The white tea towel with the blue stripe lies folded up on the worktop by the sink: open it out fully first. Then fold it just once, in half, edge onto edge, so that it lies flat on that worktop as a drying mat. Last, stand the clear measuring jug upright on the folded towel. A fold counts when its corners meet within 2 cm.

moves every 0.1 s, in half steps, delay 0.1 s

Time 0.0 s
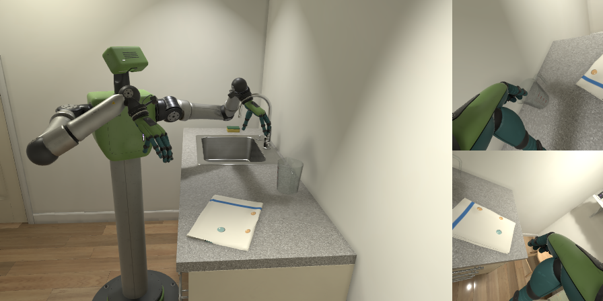C520 R445602507500600500586501448096t515488623i521606624m504606625r487607622l472604602e357595487 L540604600500600500414500551096t515512623i521394624m504394625r487393622l472396602e506604682

hold
Lm500502500
Li498500500m500519499r500511501l500502501
Li496500500m500544485r500542494l502524507
Li495500500m502555462r502563467l506554496
Lm502540456r503550448l507561468
Li498500500l505538455
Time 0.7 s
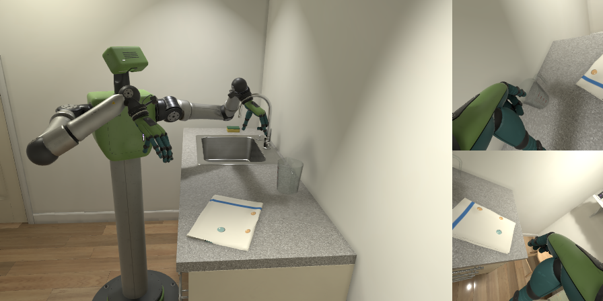C520 R445602507499600500586501449096t515488623i521606624m504606625r487607622l472604602e357595487 L540604600500600500414500551076t515512623i517395624m505448599r488450602l476438605e506604682

Ll501511465
Lm500501494l500500486
Li500501500m500500495r500500495l500499494
L503514496498496496500t500494501i500506501
L504534491496492488500t500489501i500511501
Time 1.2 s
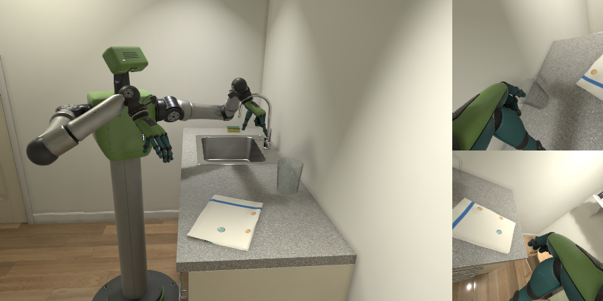C520 R445602507499600500586501449096t515488623i521606624m504606625r487607622l472604602e357595487 L540606600501600500414501550069t515511623i516397624m506457574r490460567l478461560e506605682

L506548486495488482500t500488501i500514501
L508552485494488480500t500487500i500514500
L508552485493488479500t500487500i500513500
L506550486493488479500t500487500i500513500
L505552484494488480500t500487500i500512500
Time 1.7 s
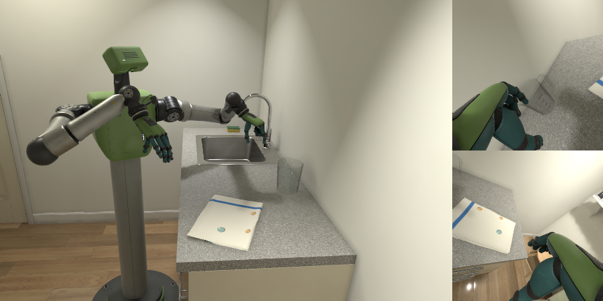C520 R445602507499600500586501449096t515488623i521606624m504606625r487607622l472604602e357595487 L542618596517598496411517541040t515492624i516417625m506457574r490460566l478461560e502610685

L506552486494488480500t500489500i500512500
L508552485494488480500t500491500i500510500e493498508
L508550485493488481500t500491500i500504500e498490505
L508550485493488481500t500496500i499502500
L507548487494488480500t501491498i501511497m500500499r500499499l500500499
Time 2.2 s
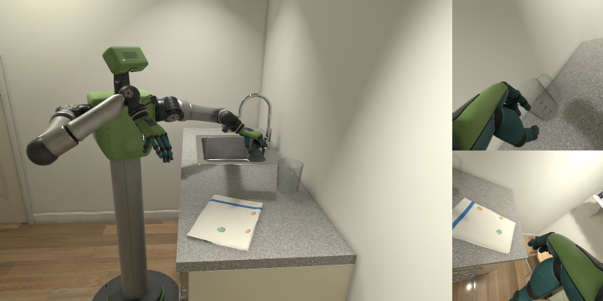C520 R445602507499600500586501449096t515488623i521606624m504606625r487607622l472604602e357595487 L545631592535594493411535529018t515476624i516431625m506457574r490460566l478461560e500611687

L510548488495490482500t500499500i500502500m500500501r500499500
L512546489495490482500t500494499i500505499m501500500
L513546491494490485500t501481495i502516495m500500498r500500498l501499498
L513544491495492487500t500497499i500503499m500499500r500501500l501500500
L516544492496492488500t499506502i499493502m500500501
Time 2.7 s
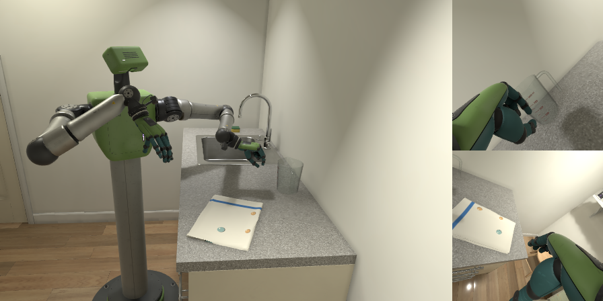C520 R445602507499600500586501448096t515488623i521606624m504606625r487607622l472604602e357595487 L548645589550586493416551518000t516461621i517446622m506457573r490460565l479461558e506603682

L516542492496492488500r500500501
L519540493496492488500l500500501e548410423
L520538494496492488500t500502500e544414407
L518540495496492488500
L519540493496492488500e530458401
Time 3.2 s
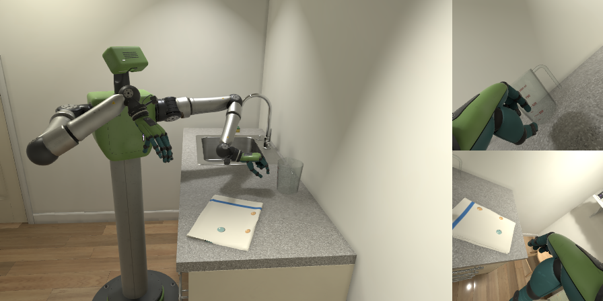C520 R445602507499600500586501449096t515488623i521606624m504606625r487607622l472604602e357595487 L554656587560580494421561510012t515473624i515434625m506457574r490460566l479461560e517584661

L518540491496492488500e525474397
L516540492496492488500e518480392
L511530494498494492500e511486413
L505512497e504492460
hold
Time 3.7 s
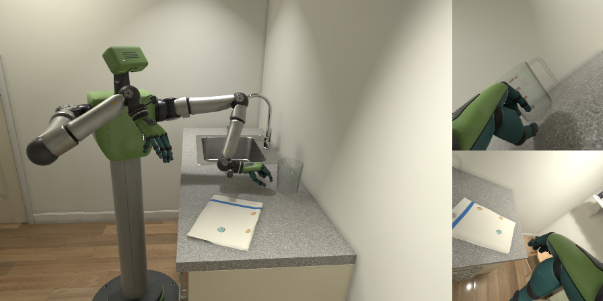C520 R445602507499600500586501448096t515488623i521606624m504606625r487607622l472604602e357595487 L558664586567574496426567505012t515473624i515434625m506457574r490460566l479461560e522579639

hold
L503500501
L522500502
L539502505
L537502506
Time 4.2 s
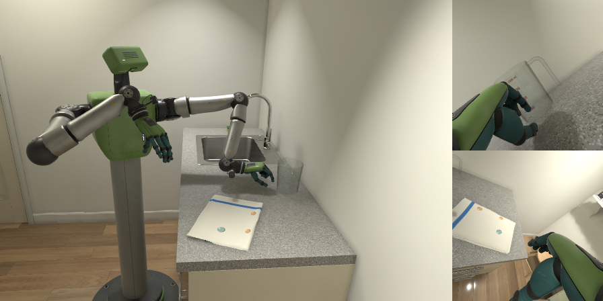C520 R445602507500600500586501449096t515488623i521606624m504606625r487607622l472604602e357595487 L561665586567574496426567504012t515473624i515434625m506457574r490460566l479461560e522579640

L529500503
L523498501
L522500502
L520500503
L519500502i499499500
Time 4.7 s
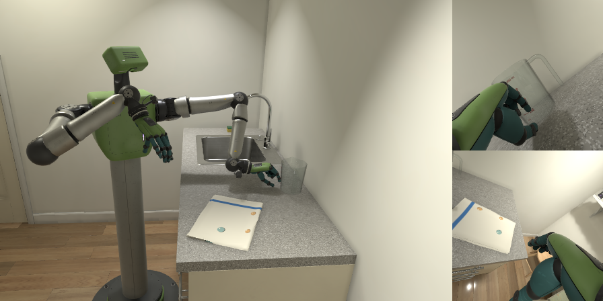C520 R445602507499600500586501449096t515488623i521606624m504606625r487607622l472604602e357595487 L568665587567574496426567505012t515473624i515435625m506457574r490460566l479461560e521579642

L519500502
L520500503
L513500503
Li500499500
hold
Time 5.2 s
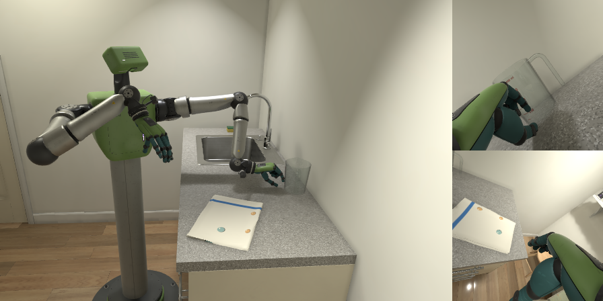C520 R445602507499600500586501449096t515488623i521606624m504606625r487607622l472604602e357595487 L572665588567574496426567505012t515473624i515434625m506457574r490460566l479461560e521579643

hold
Rm500499500
Ri498500500m500485500r500492501l500499501
Ri496500500m500453485r500462496l502480507
Ri495500500m501445465r502437471l505448498
Rm502459453r502447450l507438471
Ri498500500m502483465r502475452l505460452
Rl502487464
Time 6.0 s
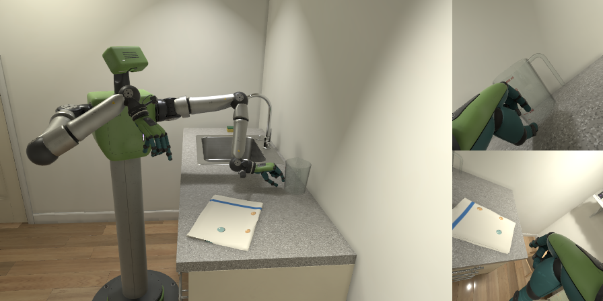C520 R445602507499600500586501448072t515488623i516604624m505546584r489540583l478542588e357595487 L572665588567574496426567505012t515473624i515434625m506457574r490460566l479461560e521579643

Rr501500492l500500483
Rr501500498
R508508507500494500500t500505501i500495501m500500499r500500498l500501497 L487494500e500494496
R525520518500486500500t500511501i500489501 L463486499
R537530528500480500500t500512501i500488501 L447478498
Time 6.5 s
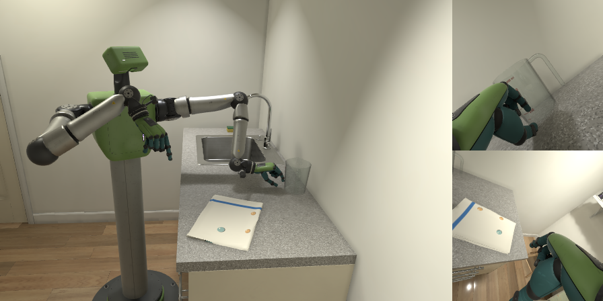C520 R446602508499600500587501450070t515489623i515604624m506543575r490540567l478538561e357596487 L571664588567574496426567505013t515473624i515434625m506457574r490460566l479461560e521578643

R542534533499478498500t500513500i500487500l501500500 L448476500
R546540537499474498500t500512500i500487500 L455472501502502504500
R551546541500472500500t500513500i500487500 L463470503503506510500
R558552547500470500500t500513500i500487500 L471466504503510514500e483482563
R561556549501470497500t500511500i500488500 L477464503502510517500e479482567
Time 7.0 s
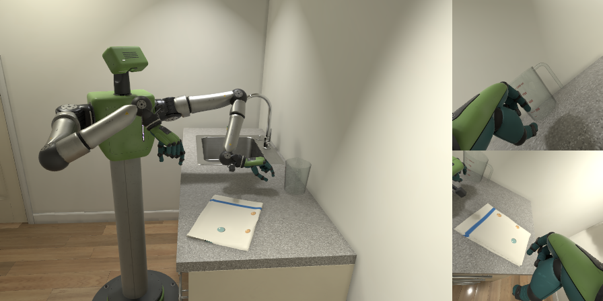C520 R459614518499600500596501473036t515511624i515580625m506544574r490540566l479539560e368603491 L557656588563578495423563508013t515473624i515434625m506457574r490460566l479461560e519575653

R561558549501470497500t500510500i500488500 L480464501503512519500e476478562
R563560553500468500500t500509500i500496500 L480464501503512519500
R563560553500468500500t500508500i500496500 L483464502503512519500
R565562552499468498500t500503499i500494499l500500499 L485464501503512519500
R561558549501468497500t501514496i502480495m500500498r500500498l500500498 L486464503503512519500
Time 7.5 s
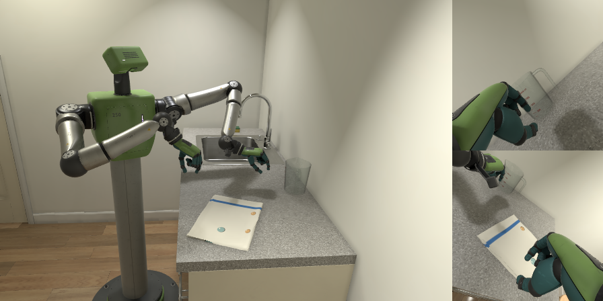C520 R476630532499600500600501502015t515526624i516568625m506543574r490540566l479539560e381612499 L551647588548587491415549518013t515473624i515434625m506457574r490460566l479461560e511562664

R558556547502468499500t500502500i500498500m499500500r501500500l500500499 L488464502505512518500
R552554543500472500500t501514497i501490497m500500498r500500499l500500499 L489464501505512518500e459422499
R544552538499480498500t499494502i498510503m500500501r500500501l500500501e533500524 L491466500506512520500e456424493
R537548533499484498500i499508502e524482512 L491468500508512520500
R529542526499486498500e521480510 L493468499508514520500
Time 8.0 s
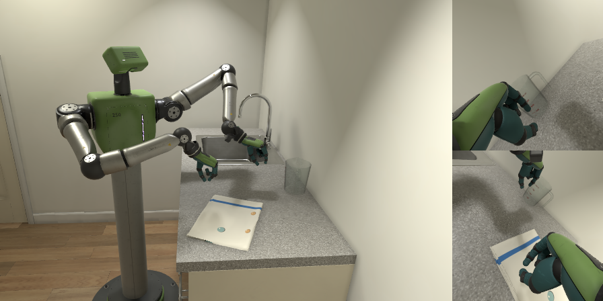C520 R491645544499600500596501527004t515533623i516560624m506543573r490540565l478539559e392614506 L548638588531595490410532530013t515473624i515434625m506457574r490460566l479461560e501542663

R528542524502488499500e520486512 L497468499508514520500e457440486
R526542525502488499500t500499500e522488516 L498470501509512518500e461450486
R525542523499488498500e523490518 L497470499509512518500e464454483
R525542523499488498500e526492520 L497470499508514520500e462452470
R524540521500488500500e525498523 L497472499508512520500e460446453
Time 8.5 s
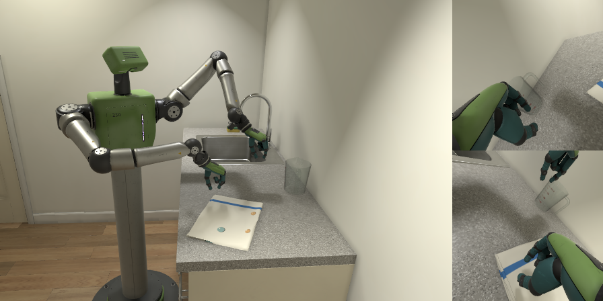C520 R498657550500600500592500539012t515527624i515566626m506544574r490540566l478539559e398610511 L546631588513599496411513543013t515473624i515434625m506457574r490460566l479461560e490528658

R524534519500488500500e522508525 L499478498506510517500e462450443
R521530519500490500500e520514526 L498478496506510515500e469462453
R513520511 L499484498e483480475
R505508504499498498500 L499494498502504504500e494494492
hold
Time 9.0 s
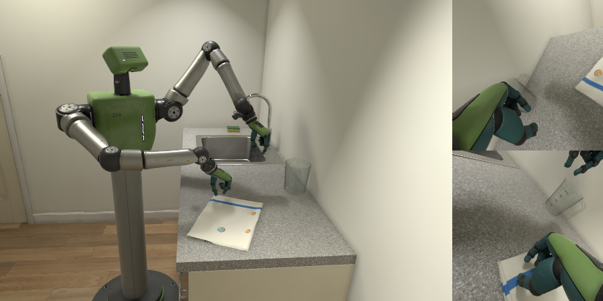C520 R503664555499600500589501546012t515527624i515566626m506544574r490540566l478539559e402612516 L545625588500600500414500550013t515473624i515434625m506457574r490460566l479461560e483520649

L500502500500500500500
R500500500
hold
hold
R501514497
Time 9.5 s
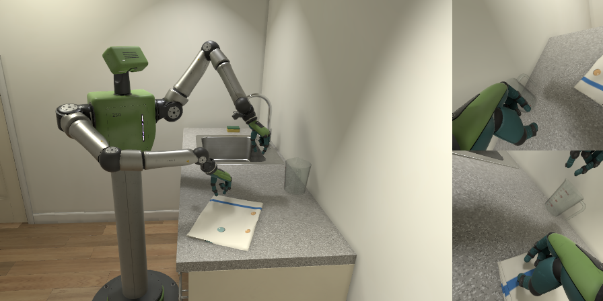C520 R503664555500600500589500546012t515527624i515566626m506544574r490540566l478539559e402613516 L545625588500600500414500551013t515473624i515434625m506457574r490460566l479461560e483520649

R503530496
R503534496
R502530499
R500518500
hold
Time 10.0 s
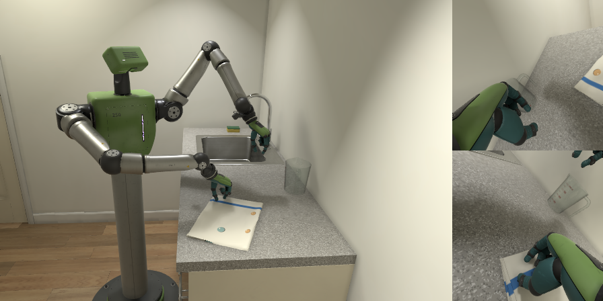C520 R503670554501600500589500546013t515527624i516565625m506544574r490540566l478539559e402616517 L545625588500600500414500551013t515473624i515434625m506457574r490460566l479461560e483520649

R499512498501500502500i499501500
hold
Rt501501500i499502500
hold
R499508498
R499504498t501501501
R500502500
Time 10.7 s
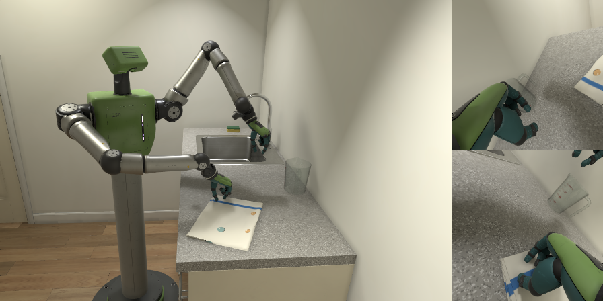C520 R503670554500600500589500546012t515527625i515566625m506544574r490540566l478539559e402616518 L545625588500600500414500551013t515473624i515434625m506457574r490460566l479461560e483520649

hold
Rt500505500i500497501
Rt500507499i500496500
Rt500507499i500495500
Rt500506500i501493500
hold
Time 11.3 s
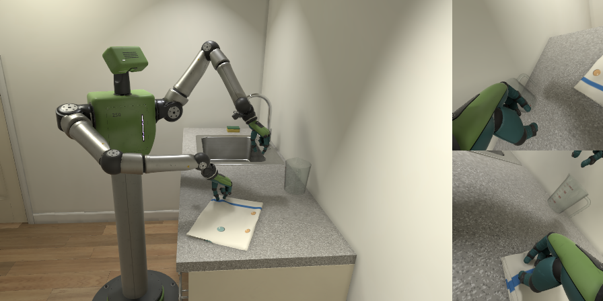C520 R504670554500600500589500546004t515533625i515562626m506543574r490540566l478539559e403616518 L545625588500600500414500551013t515473624i515434625m506457574r490460566l479461560e483520649

Rt501505500i501493500
Rt501507499i501492499
Ri501492499
Rt500506500i501493499
Rt500505500i501494499
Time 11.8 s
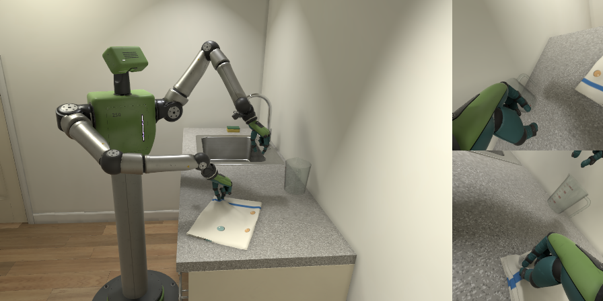C520 R504670554500600500589500546000t515539625i516554626m506543574r490540566l478539559e403616518 L545625588500600500414500551013t515473624i515434625m506457574r490460566l479461560e483520649

Rt500506499i501493498
Rt500506499
Rt500508497i501492497
Rt501513495i502487495m500500497r500500498l501500498
Rt501518493i503482493r500500497
Rm500500497l501501497
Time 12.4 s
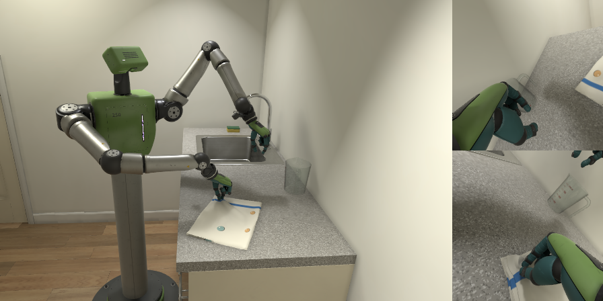C520 R503670554500600500589500546000t515541625i518553626m506544572r490540564l479539558e403616518 L545625588500600500414500551013t515473624i515434625m506457574r490460566l479461560e483520649

Rt502517494m500500497r500500497
Rm500500497r500500497l501500498
R500496496t503513495i497487494m500500497r500500497l500500498
R503482487m500500497r500500497l500500498
R507470478m500500497l500500498
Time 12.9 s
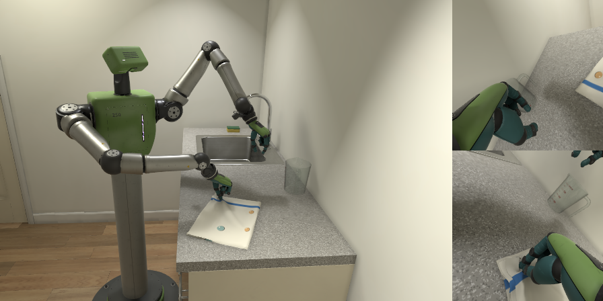C520 R503669553500600500589500546000t511547623i522546624m506544568r490540560l479540555e402616517 L545625588500600500414500551013t515473624i515434625m506457574r490460566l479461560e483520649

R512468471500504500500t505509497m500500497r500501497l500501498
R516474462500510500500m500500497l500501498
R519480454500514500500m500501498l500501498
R521486449500514500500t505508497i497492496m500501498r499501499e506482499
R520494447500516500500t505507497r499502499l500501499
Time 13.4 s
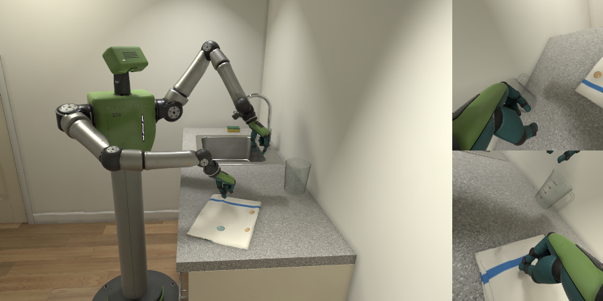C520 R507662544500600500592500539000t511549622i522545624m506544564r490541557l478541552e403612517 L545625588500600500414500551013t515473624i515434625m506457574r490460566l479461560e483520649

R522502446500518500500t506506498i499493497
R521508449499516498500t507498501i501501501m500500499r500501499l500501499
R522514451499516498500m500500501r500500501l501500501
R521520449500516500500t506496502i500505502m500499504r500499503l501498503
R517520455500514500500t505500500i500501500m500499506r500499505l501498504
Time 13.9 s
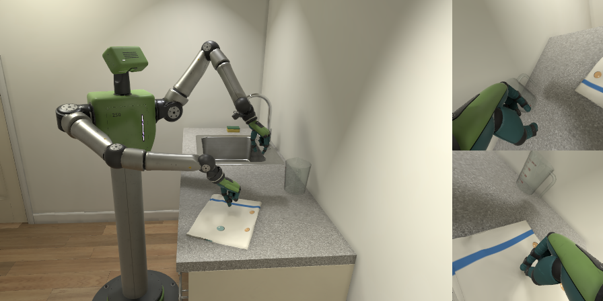C520 R514664528500600501597500523000t508546622i519546624m506545564r490542557l479541552e407611521 L545625588500600500414500551013t515473624i515434625m506457574r490460566l479461560e483520649

R509512478t505498501i500504501m500499505r500499504l500499504
Rt505496501i500505502m500500505r500499504l500499504
Rm500500504r500499504l500499503
Rt504497501i500506502m500500504l501499503
Rt504498501i500504502r500500502
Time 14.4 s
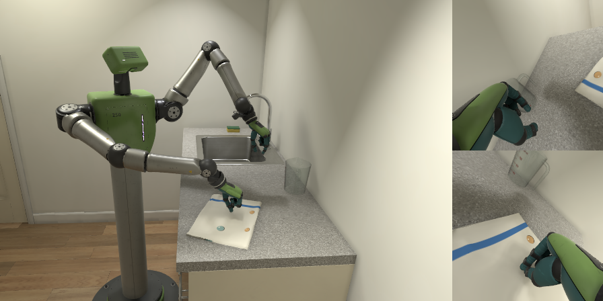C520 R515666525500600501598500520000t508545622i519547624m506544572r490540564l478539558e408611522 L545625588500600500414500551013t515473624i515434625m506457574r490460566l479461560e483520649

Ri501504501
Rt504500500i501501501
R499498503i502501501m500500498r500500499l500500499
R494494523t503496501i501504502m500500499
R487490545500496500500t503487502i500512503m500500501r500500501l500501500
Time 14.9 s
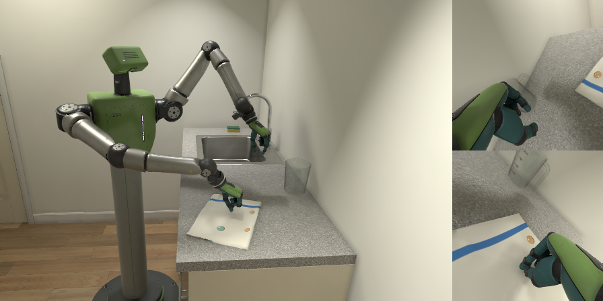C520 R514665527500600500598500520000t509545622i521547625m506544572r490540564l479539558e407611521 L545625588500600500414500551013t515473624i515434625m506457574r490460566l479461560e483520649

R484488556500494500500t503481502i499520503l500500501e488492481
R482488557500494500500t502483501i499520502m500500502
R480492558500494500500t501491500i498516501
R479496556501494502500i498507498
R480498558501494502500t501500500i498500498
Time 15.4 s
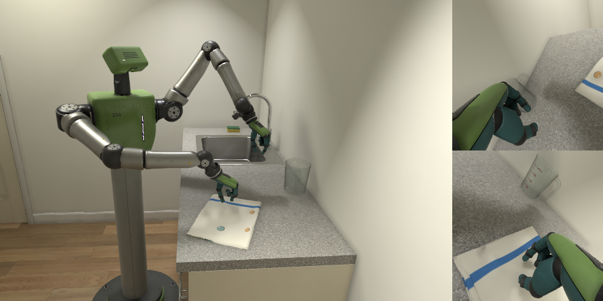C520 R509663542500600500597500526015t513526623i519569627m506544574r490540566l479539559e404610517 L545625588500600500414500551013t515473624i515434625m506457574r490460566l479461560e483520649

R480502558500494500500
R480506553500494500500t501501500i498498499
R481510546t501500501e498500496
R487520531501496502500t501500501
R494526514500498500500t502501501i499499500
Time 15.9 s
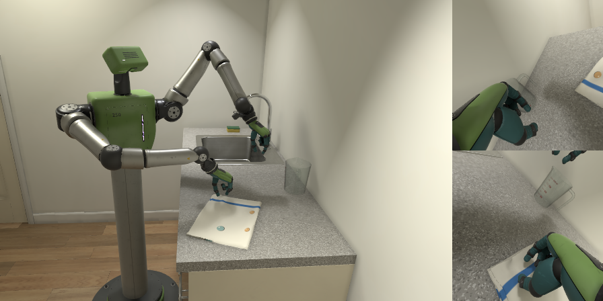C520 R505665555500600500595500530014t514526624i516567626m506544574r490540566l479539559e403611516 L545625588500600500414500551013t515473624i515434625m506457574r490460566l479461560e483520649

R498528505t501501500
R500522500
R500512500
R500504500
Ri499501500
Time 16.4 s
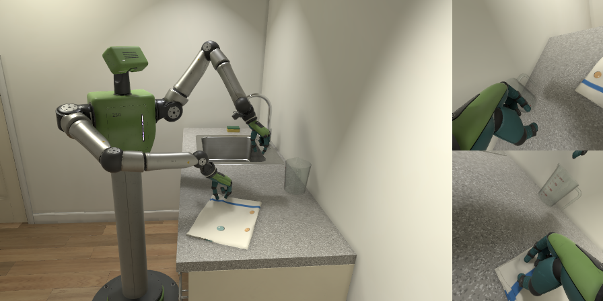C520 R504670556500600500595500530012t515527624i515566626m506544574r490540566l479539559e403614517 L545625588500600500414500551013t515473624i515434625m506457574r490460566l479461560e483520649

hold
Rt500502500i499497500
Rt500504500i500495500
Rt500504500i500494500
Rt500504500i501493500
Rt500504500i501493500
Rt500504500i501493499
Rt500504500i501492499
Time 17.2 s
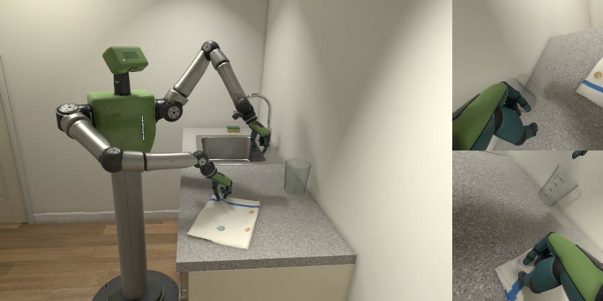C520 R504669556500600500595500530005t515532624i516559626m506544574r490540566l479539559e403614517 L545625588500600500414500551013t515473624i515434625m506457574r490460566l479461560e483520649

Rt500505500i501493499
Rt500505500
Rt500506500i501494499
Rt500506500
Rt500507499
